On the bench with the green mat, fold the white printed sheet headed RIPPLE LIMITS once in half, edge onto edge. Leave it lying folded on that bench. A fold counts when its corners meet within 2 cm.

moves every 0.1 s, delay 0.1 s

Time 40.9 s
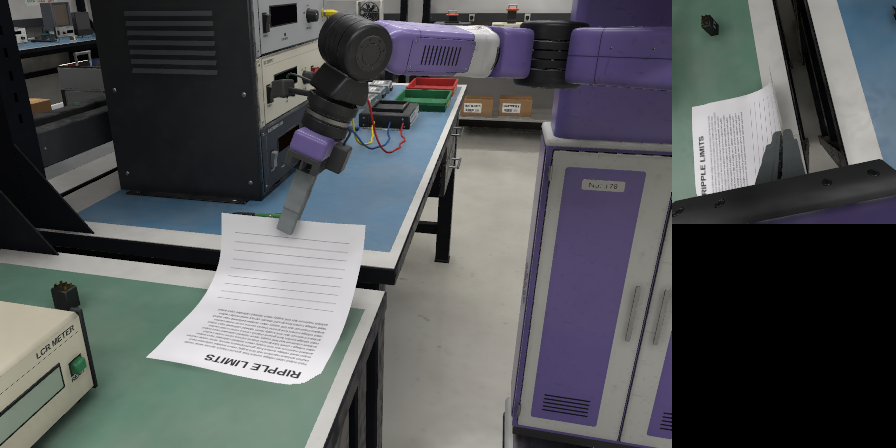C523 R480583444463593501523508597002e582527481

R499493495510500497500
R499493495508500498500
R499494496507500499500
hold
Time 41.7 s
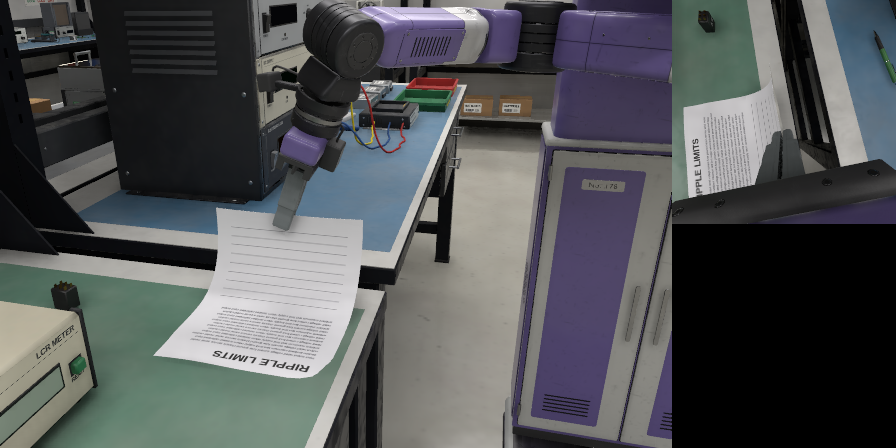C523 R479580442467593516522491597002e574519476

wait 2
R501499500501500500500
R500497498503500499500
R500496495505500499500
R499496493507500499500e487488489
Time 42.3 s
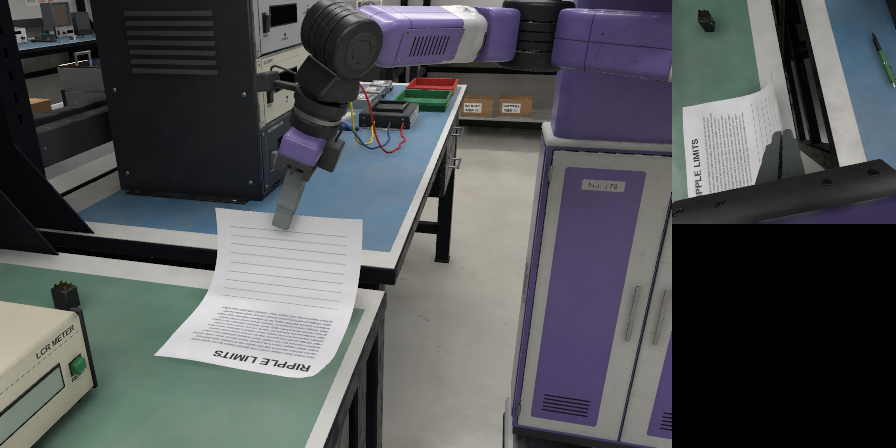C523 R479579441468593519522488597002e573519475

R498496492508500498500
R498496492509501498500
R498497490509501498500
R498495489510500498500
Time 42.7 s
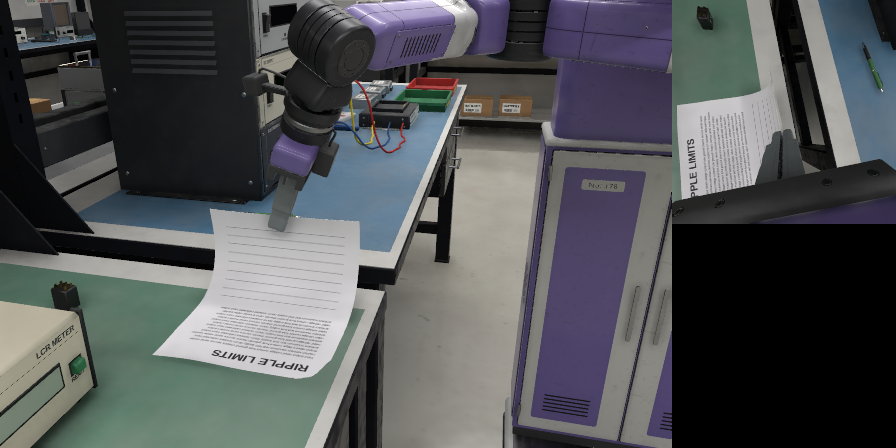C523 R478578438470591529522477595002e566514469

R498496489511500498500
R498497488511501498500
R497497486510501497500
R497498486511500497500
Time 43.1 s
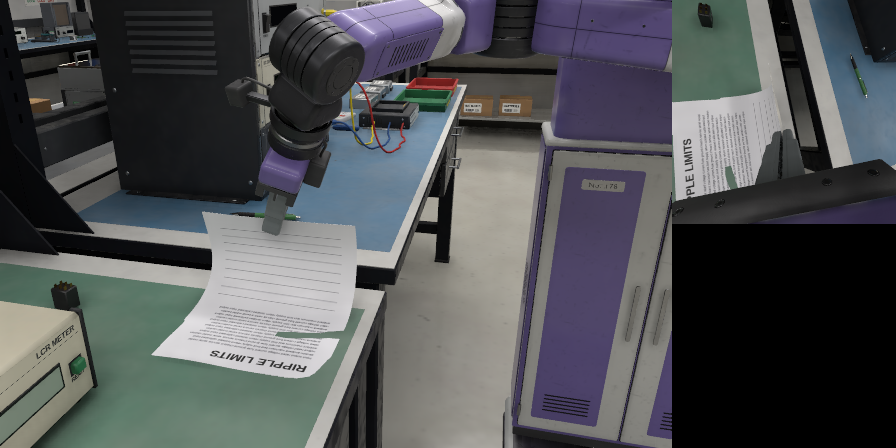C523 R477577433474587543522462590002e558511460

R497498486511500498500
R497499485511501498500
R497500485511501497500e483498466
R497501484512500497500
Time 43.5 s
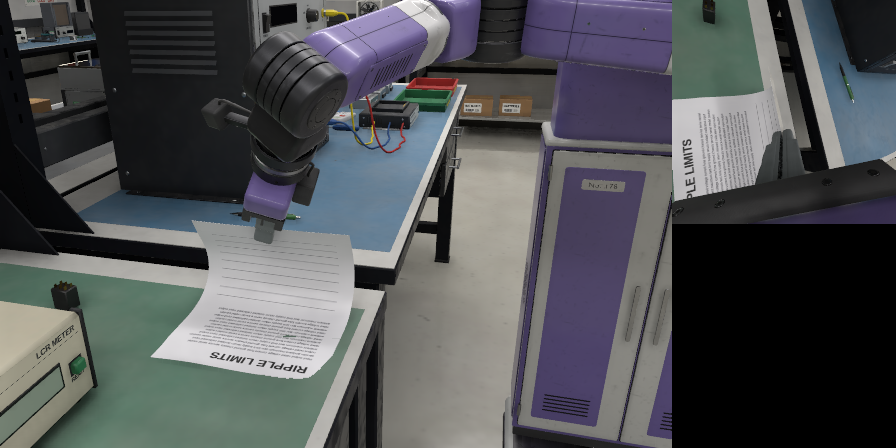C523 R475577426479578558520445581002e550511447

R497501484512500497500e485497464
R497502484511500498500e486493463
R497504485510500498500e488494462
R497505484509501498500e489499461
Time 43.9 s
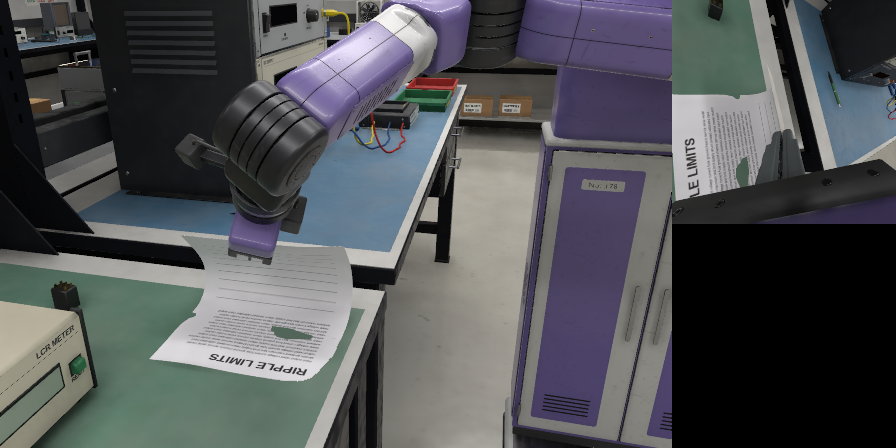C523 R473579419482568571518431570002e542509431

R497505484509501498500
R497504485509500498500
R497505486508500498500
R499506486507500498500
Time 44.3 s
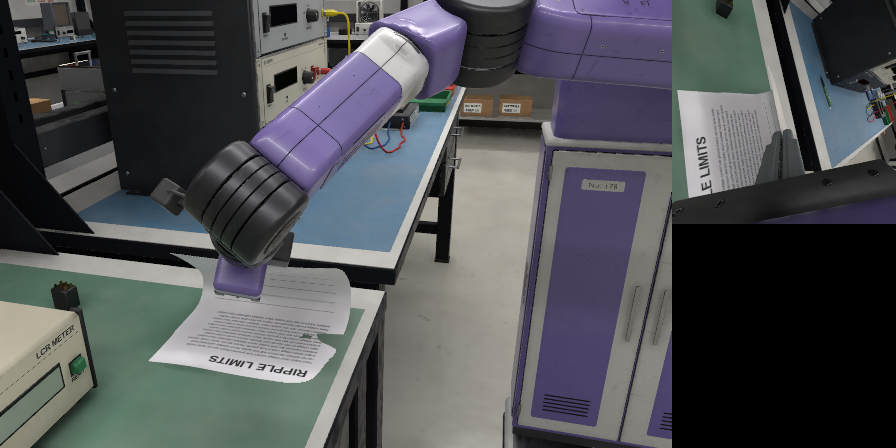C523 R471581413485558580516422560002e538512416

R499507486506500499500
R500509488505500499500
R499510488504500499500
R498510489504500499500
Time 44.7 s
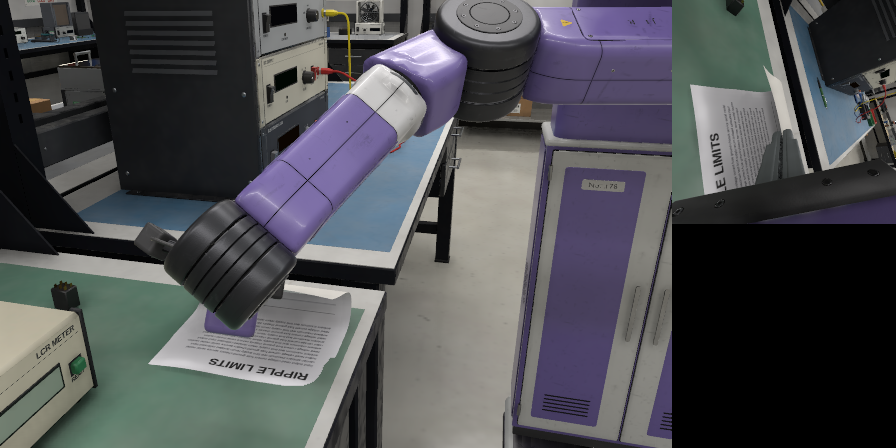C523 R470585407487552585514416553002e536518404

R498510490504500499500
R498509491503500499500
R499508492502500500500
hold
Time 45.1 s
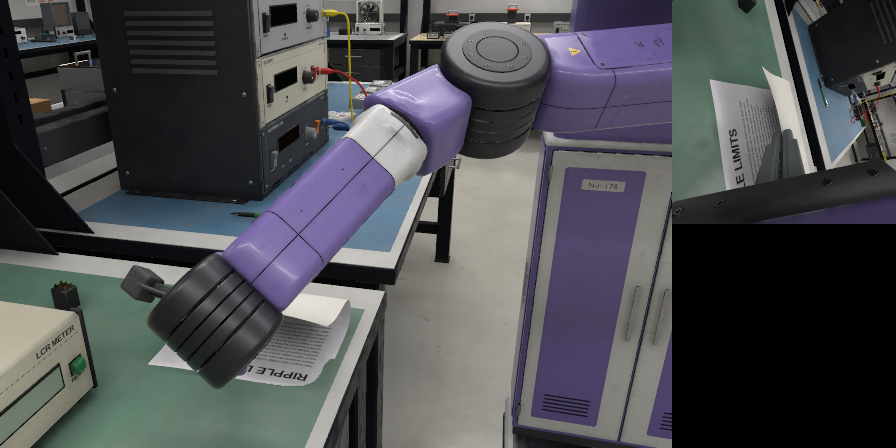C523 R469590402488547587513414549002e537525395

R501500499
hold
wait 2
R500501498
R499503496
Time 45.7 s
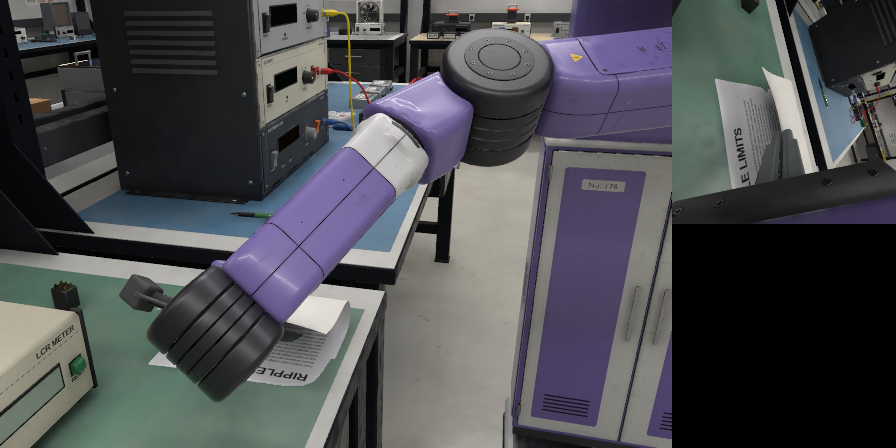C523 R469591402488547587513413548002e537527393

R499505494
R499505494499500501500
R499506494498499501500
R499506494498499500500e501502493
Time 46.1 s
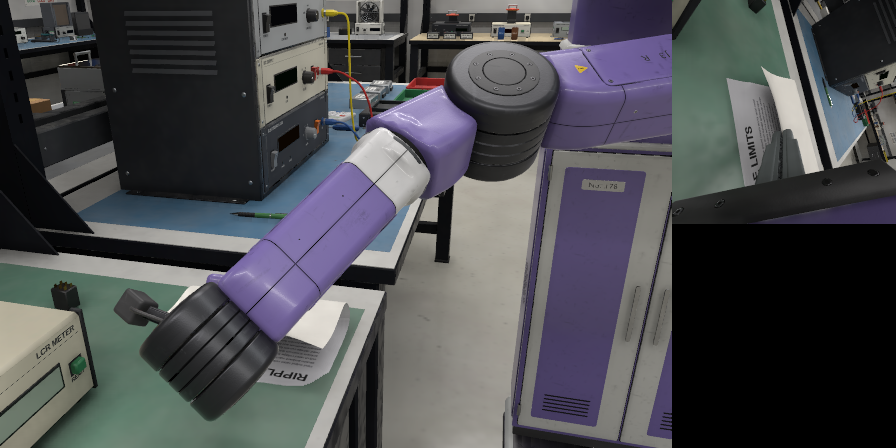C523 R468594399488547587514414549002e537529389

R499507493498500500500
R499507492497500501500
R500507493497500501500
R500506495498500501500
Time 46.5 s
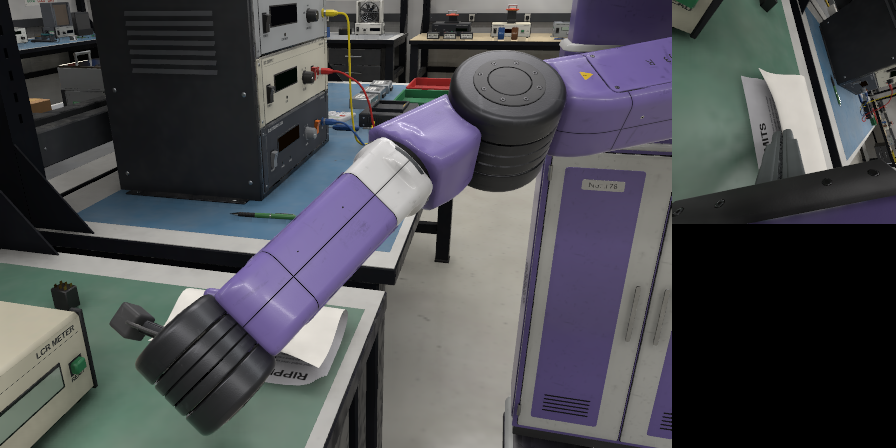C523 R467598396487551585514416553002e538531386

R500505497498500501500
R500503498498500501500
R500500499
hold
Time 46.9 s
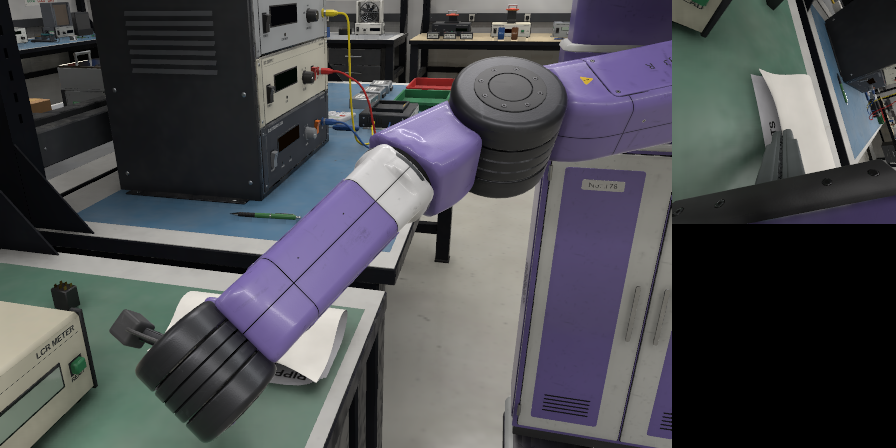C523 R467600394487553584515418555002e538532386

hold
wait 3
R501498501497500501514
R502497501494500501508
R502496502493501501500
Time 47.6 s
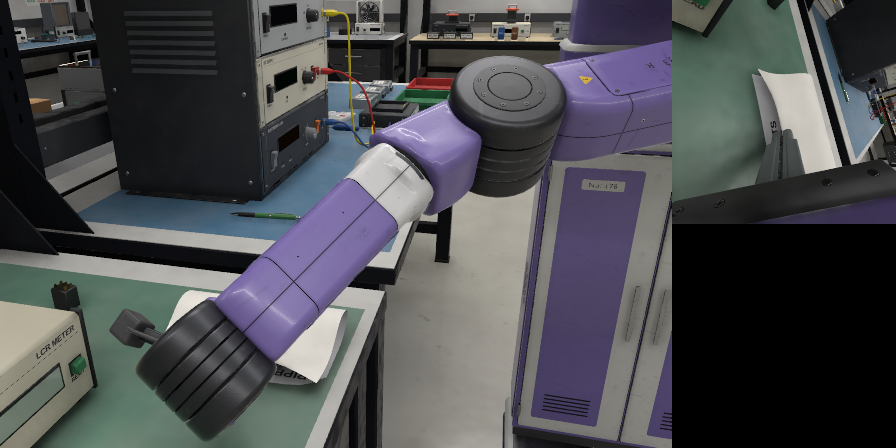C523 R467600394486554583515418555002e538532387

R503497501493501501505
R502497501492501501500
R501497501491501501504
R501498501490502501500
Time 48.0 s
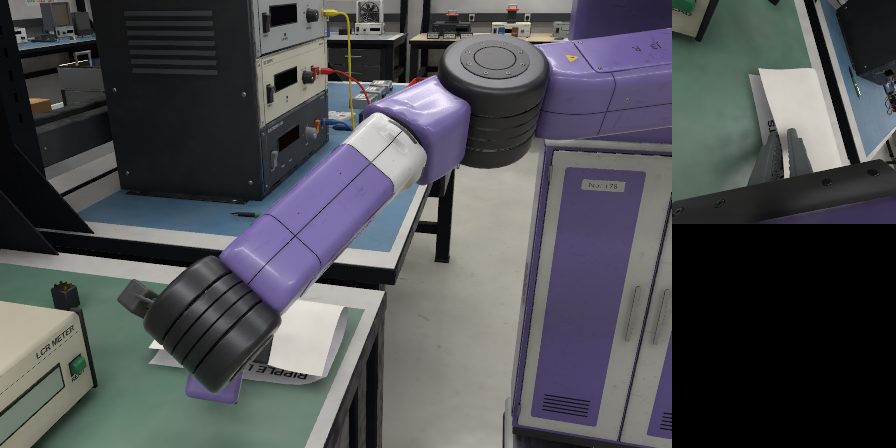C523 R467599395486563576517426565013e537527395

R502498501490502501504e499489519
R502498501489502500500
R502498500488503499503
R501498500487504499500
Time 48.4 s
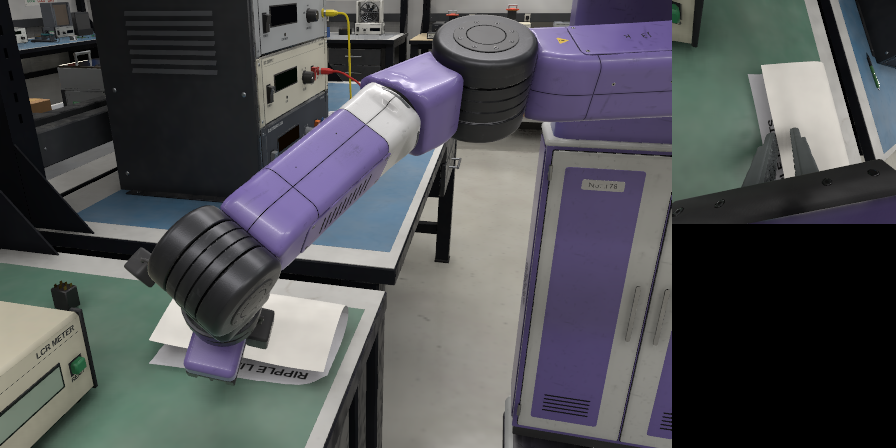C523 R468600395487574566520437575020e536523404

R502500500487503499504
R501501500486503499500
R501501500486503498503
R501501499486502498500
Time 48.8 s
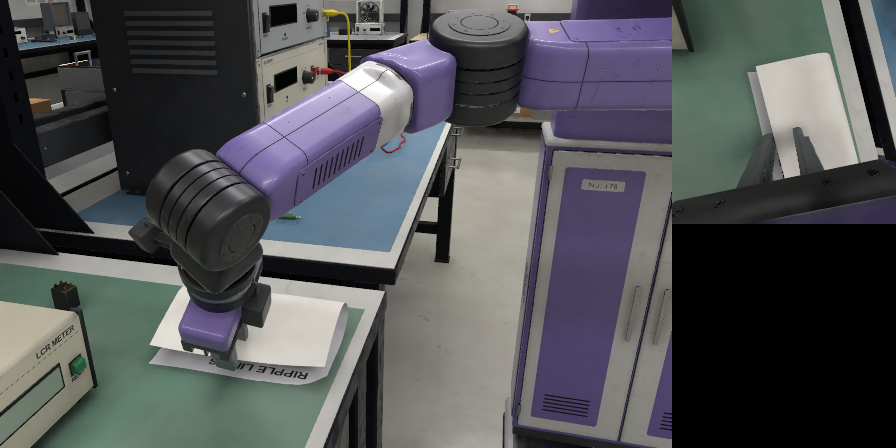C523 R468600395491586550523453585027e537522413

R501500499486502498504
R502500498486502498500
R502501498486502498503e504501518
R501502498487501498500
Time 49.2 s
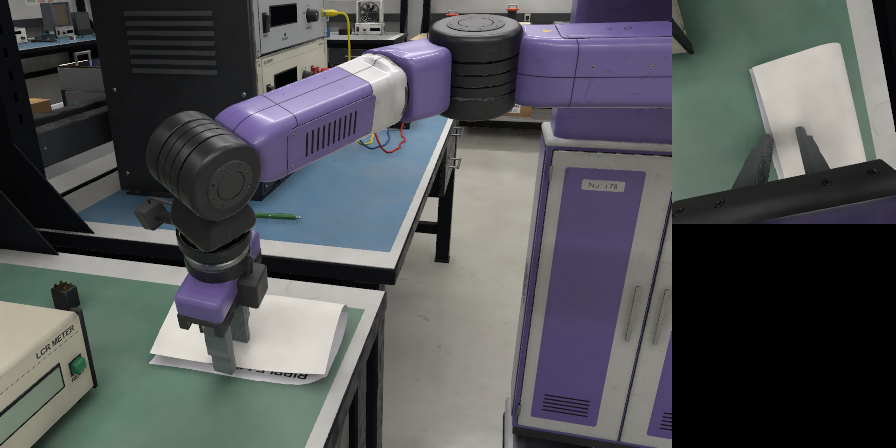C523 R468601394496595531525471592034e539523422

R501502499488501498504
R501502498489501499500
R501501498489501499503
R501501497489500499500
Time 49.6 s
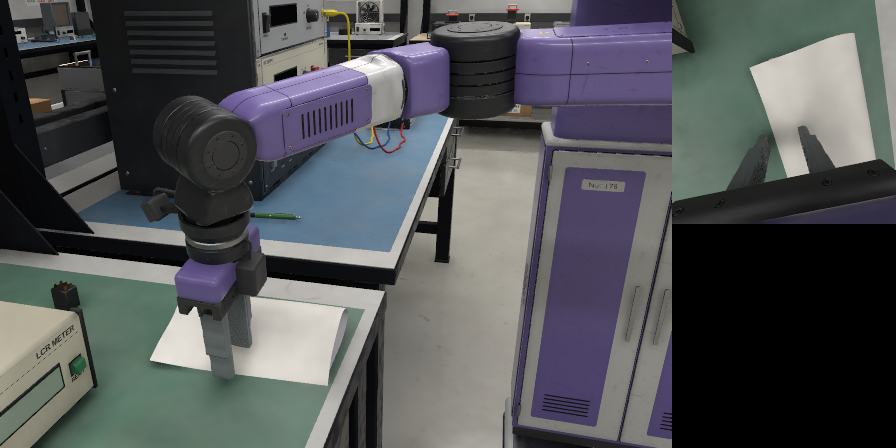C523 R468602393499599515526486595041e541525428

R501500498491500500500
R501499498495500500500
hold
R501499500
